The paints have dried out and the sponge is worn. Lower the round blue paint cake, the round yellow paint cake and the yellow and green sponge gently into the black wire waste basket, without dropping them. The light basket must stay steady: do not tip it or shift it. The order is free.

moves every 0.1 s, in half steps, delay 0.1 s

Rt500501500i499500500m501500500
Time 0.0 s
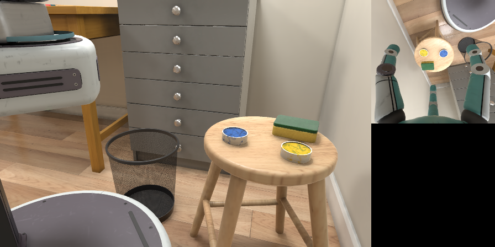C523 R530492348500600500453500588119t500431623i559534623m441534623e476417349

R506510502500498500500t500512500i490494500m510494500
R517526507500496500500
R529546514500494500500t500511499i491495499m509495499
R538562521500492500500t500507499i491495499m509495499
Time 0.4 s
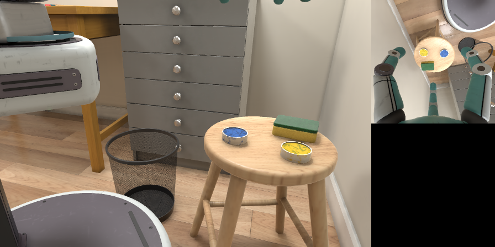C523 R533497350500600500451500587100t500443623i549528623m451528623e481419349

R544572526500490500500t500506500i497498500m503498500
R548578528500488498500t500505500i496497500m504497500
R550584528500488498500t500502500i498499500m502499500
R550586526500488498500t500502501i487492500m513492500
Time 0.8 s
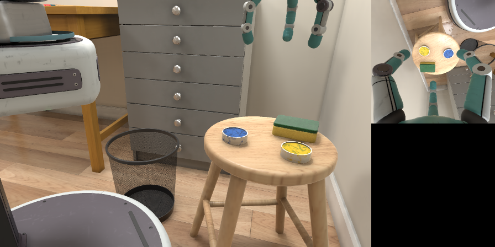C523 R542511355499600500445500584089t500449623i545526623m455526623e490425351

R548586524500488498500t500501500i498499500m502499500
R546588526500488498500t500503500i494497500m506497500
R544588524500488498500t500502500i504502500m496502500
R540586521500488498500
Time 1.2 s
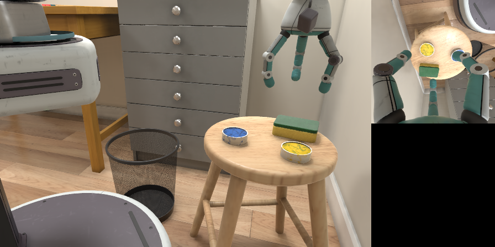C523 R552530360499600500438500579078t500452623i538522623m462522623e504438355

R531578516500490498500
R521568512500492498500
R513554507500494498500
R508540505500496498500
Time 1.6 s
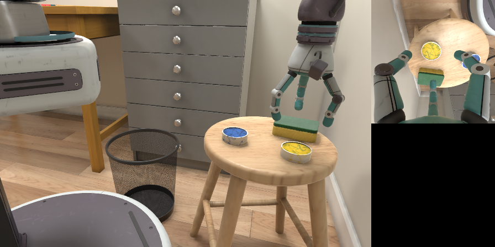C523 R558545364499600500433500574082t500452624i541524623m459524623e512453358

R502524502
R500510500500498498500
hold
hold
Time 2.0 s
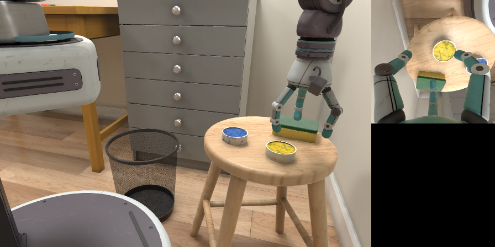C523 R558550364500600500431500573082t500452624i541524623m459524623e514457358

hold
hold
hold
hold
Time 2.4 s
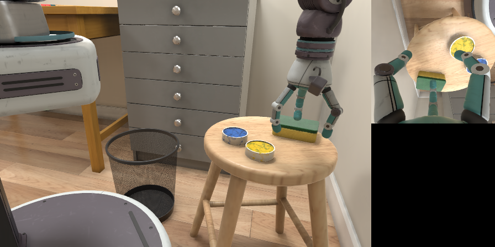C523 R558550364500600500431500573082t500452624i541524623m459524623e514457358

R500498498
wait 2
R496498500
R480498502
R460500503
R439500505
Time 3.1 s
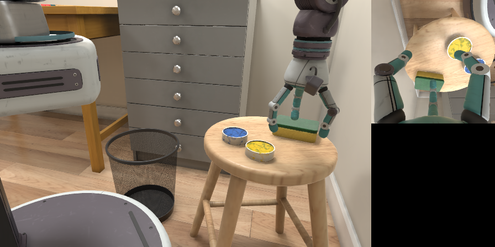C523 R554550364500600500431500573082t500452624i541524623m459524623e513454358

R427504506
R431522505
R448542502
R470552502
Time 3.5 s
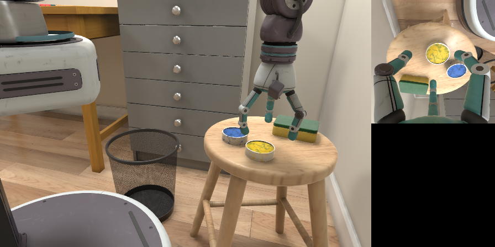C523 R542553365501600500431500573082t500452624i542524623m458524623e510449360

R490550501
R498542500
R500530498
R500514498
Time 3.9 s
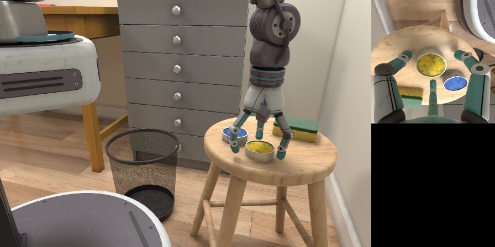C523 R540563366500600500431500573082t500452624i542524623m458524623e513455361

hold
R500500500
hold
Rt500506500i495497500m505497500
Rt500513500i490494500m510494500
Ri490494500m510494500
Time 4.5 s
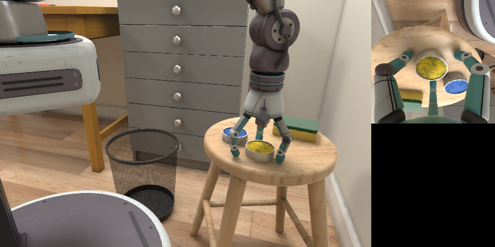C523 R540564366500600500431500573073t500457624i538522623m462522623e513457361

Rt500509500i490494500m510494500
Rt500503499i495497499m505497499
Rt500513496i483490495m517490495
Rt500524492i473484488m528484488
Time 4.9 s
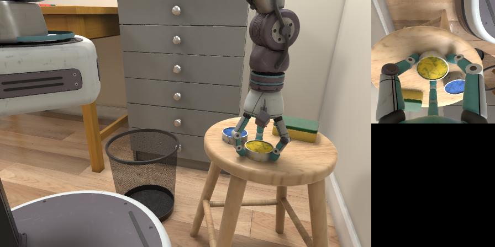C523 R540564366500600500431500573054t500466623i528516623m471517623e513457361

Rt500529489i468481483m533481482
Rt500527490i471483485m531482484
Rt500524491i473484487m529483486
Rt500522492i476486488m527484487
Rt500521493i477487490m526485489
R500496500t500520493i478487490m525485489
R498482500t500520494i478487491m524486490
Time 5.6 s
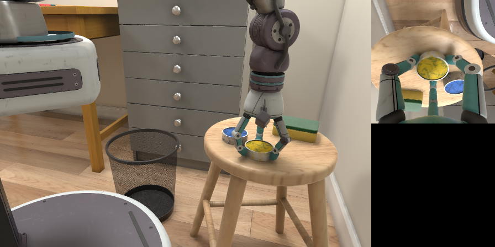C523 R540564366500600500431500573051t500467623i527515622m471517623e513457361

R498466502i479488491
R496448502t500519494m523486490
R496438504
R496442504m523486491
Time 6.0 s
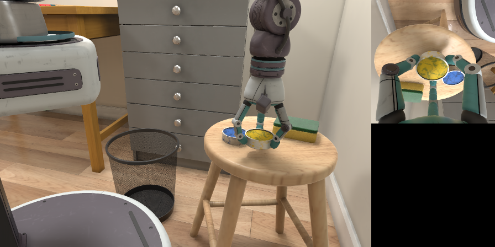C523 R539555366500600500431500573051t500467623i527515622m471517623e510449361

R496454504
R498474502
R498490500
hold
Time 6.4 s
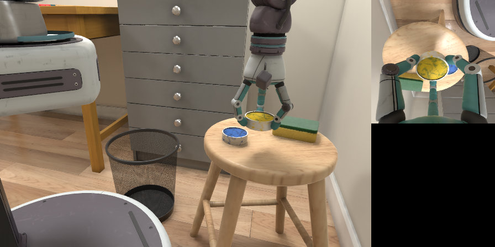C523 R539549367500600500431500573051t500467623i527515622m471517623e507444361

hold
R485500515500498500500i480488492m523486491
R467498534500494500500m522485491
R452498554500490500500m522485491
R439498565500486500500m522485491
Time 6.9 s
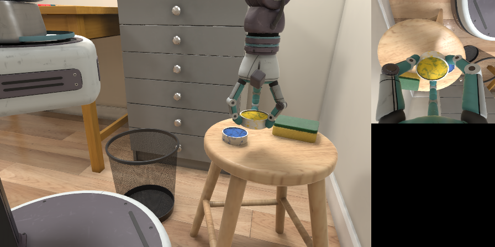C523 R535548372500600500429500571051t500467623i527515622m471517623e505442365

R428498575500484500500i480488491m522485491
R424496578500484500500i480488491m522485491
R424498578500484500500i480488491m522485491
R424498578500484500500i480488491m522485490
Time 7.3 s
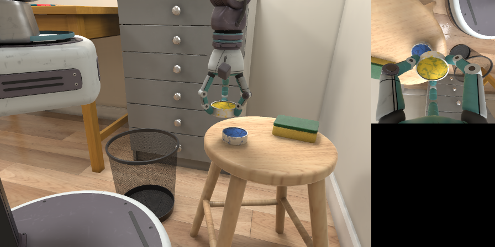C523 R520548388500600500422500563051t500467623i527515622m471517623e497439378

R424498578500484502500i480488491m522485490
R424496578500484502500i480488491m522485490
R424496578500484500500i480487491m522485490
R424496578500484500500m522485490
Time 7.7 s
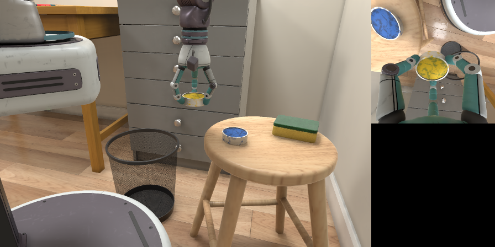C523 R504548404500600500415500553051t500467623i527515622m471517623e486438390

R425496580500484500500i480487491m522485490
R427498580502484500500i480487491m522485490
R426502578502484500500i480487491m522484490
R426508578500484500500i480487491m522484490
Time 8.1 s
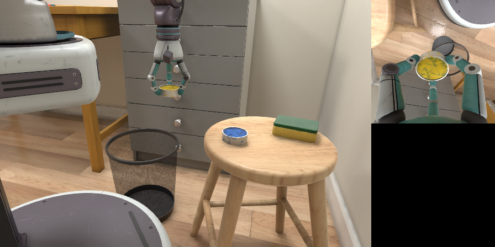C523 R489548421500600500410500543051t500467623i527515622m471517623e474439400

R426518578500484500500i480487491m522484490
R430528577502486500500i480487491m522484490
R434544571502486500500i480487491m522484490
R437558565502484500500i480487491m522484490
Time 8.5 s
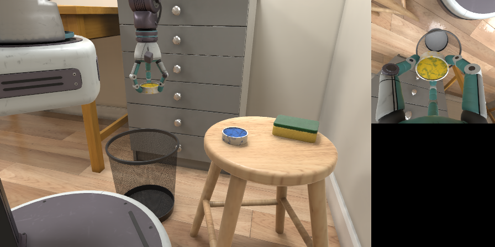C523 R473552437500600499406500533051t500467623i527515622m471517623e464447411

R443572558502484500500i480487491m522484490
R450582550502484500500i480487491m522484490
R459592541502484500500i480487491m522484490
R467598534502484500500i480487491m522484490
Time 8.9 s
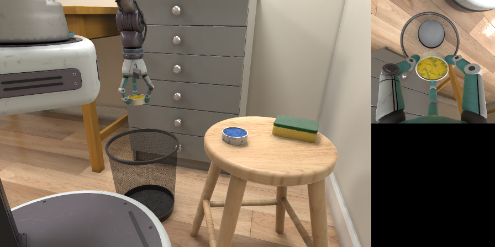C523 R462568448500600499402500522051t500467623i526515622m471517623e457465419

R476604526502484500500i480487491m522484490
R482606521502484500500i480487491m522484490
R487604515502484500500i480487491m522484490
R491598511502486500500i480487491m522483490
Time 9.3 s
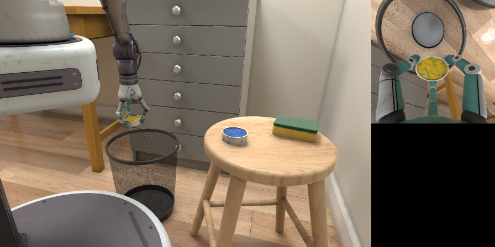C523 R457590454500600499401500511051t500467623i526515622m471517623e454487422

R496584506502488500500i480487491m522483490
R498570502502490500500i480487491m522483490
R500554500502492500500i480487491m521483490
R500540500i480487491m521483490
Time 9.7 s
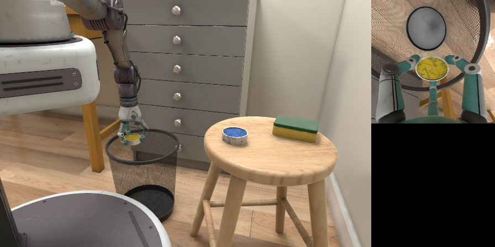C523 R456607455500600499400500502051t500467623i526515622m471517623e453506419

R500522500i480487491m521483490
Ri480487491m521483490
Ri480487491m522483490
Ri480487491m521483490
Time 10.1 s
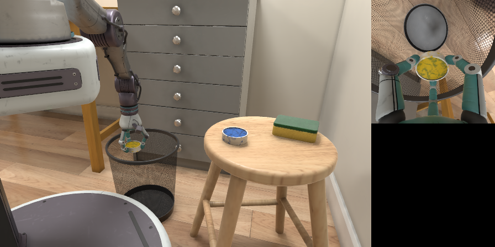C523 R456611455500600500400500501051t500467623i526515622m471517623e452510418

Ri480487491m521483490
R500502498i480487491m521482490
R500510498i480487491m521482490e500512500
R500522498i480487491m521482490e500522500
R502530500i480487491m521482490e500532502
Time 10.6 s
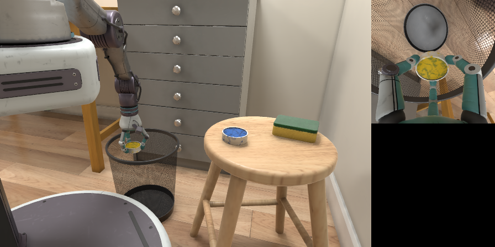C523 R456612455500600500400500501051t500467623i526515622m471517623e452511418

R500538500i480487491m521482490e500540500
R500546498i480487491m521482490e500550498
R500554498i480487491m521482490e498560494
R500554500i480487491m521482490e498562494
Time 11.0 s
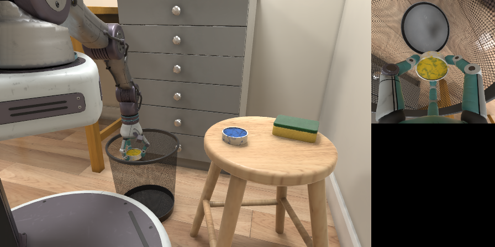C523 R456622455500600500400500501051t500467623i526515622m471517623e452522418

R500550500i480487491m521482490e498556496
R500544500i480487491m521482490e500548500
R500546498i480487491m521482490e500548498
R500542500i480487491m521482490e500544500
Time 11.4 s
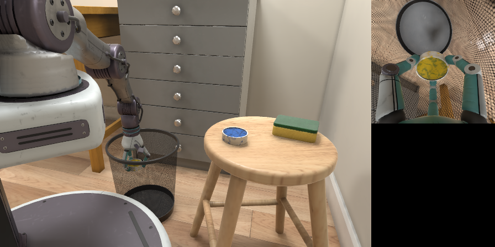C523 R456632455500600500400500501051t500467623i526515622m471517623e452533417

R500546500i480487491m521482490e500550498
R500546500i481487491m521482490e500550498
R500544498i481487491m521482490e500544500
R500540500i481487491m521481490e500542502
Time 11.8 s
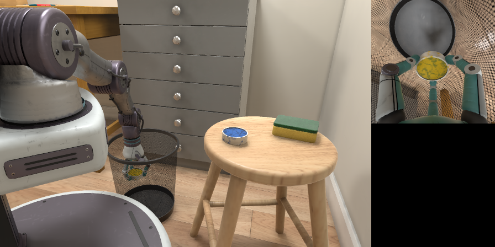C523 R456642455500600500400500501051t500467623i526515622m471517623e452543417

R500544500i481487492m521481490e500546500
R500544498i481487492m521481490e500548500
R500544498i481487492m521481490e500546498
R500542500i481487492m521481490e500546498
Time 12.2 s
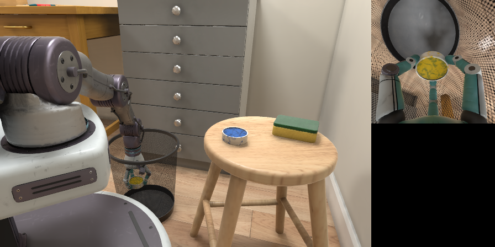C523 R456652455500600500400500501051t500467623i526515622m471517623e452552417

R500542500i481487492m521481490e500546500
R500544500i481487492m521481490e500546500
R500544500i481487492m521481490e500546500
R500544498i481487492m521481490e500546500
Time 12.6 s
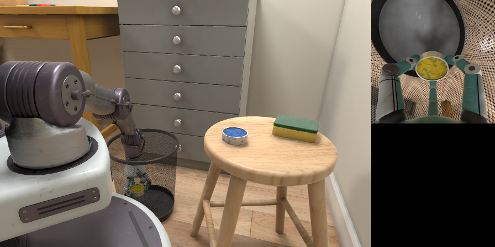C523 R456661455500600500400500501051t500467623i526515622m471517623e452562417

R500544500i481487492m521481490e500546500
R500544500i481487492m521481490e500548498
R500542500i481487492m521481490e500544500
R500534500i481488492m521481490e500532504
